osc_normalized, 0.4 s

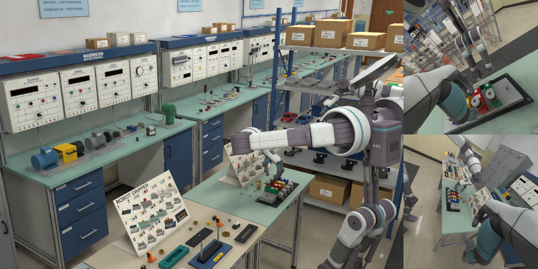R 598 -401 384, 0 0 -100, 17 99 0, 22, tips 24 29 133, 25 88 135, 9 54 92. L 515 160 129, 0 0 -100, 88 48 0, 39, tips 22 -29 153, 34 -88 154, 9 -87 154. Base. Camera -1105 1653 1169, 81 -49 -34, -52 -86 0

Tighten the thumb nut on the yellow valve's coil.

[0.000, 0.000, 0.000, 0.000, 0.000, 0.000, 0.63, 0.000, 0.000, 0.000, 0.000, 0.000, 0.000, 0.000, 0.000, 0.000, 0.053, -0.125, 0.025, 0.007, 0.001, 0.420, 0.34, 0.000, 0.000, 0.000, 0.000, 0.000, 0.000, 0.000, 0.000, 0.000, 0.000, 0.000, 0.000]
